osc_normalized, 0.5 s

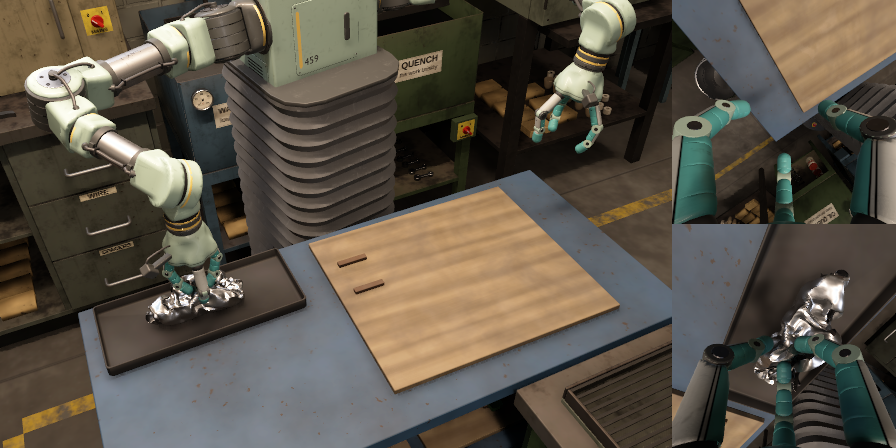R 393 -477 67, 0 0 -100, -99 16 0, 28, tips 0 -22 147, 19 11 146, -19 11 146. L 536 267 182, -5 -25 -97, -18 -95 26, 84, tips 0 50 147, 43 -25 147, -43 -25 147. Camera 1253 -711 921, -65 40 -64, 55 83 -4

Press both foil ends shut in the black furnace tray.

[-0.021, -0.002, -0.066, 0.000, 0.000, 0.000, 0.61, 0.000, 0.000, 0.000, 0.000, 0.000, 0.000, 0.000, 0.000, 0.000, 0.000, 0.000, 0.000, 0.000, 0.000, 0.000, -0.18, 0.000, 0.000, 0.000, 0.000, 0.000, 0.000, 0.000, 0.000, 0.000]
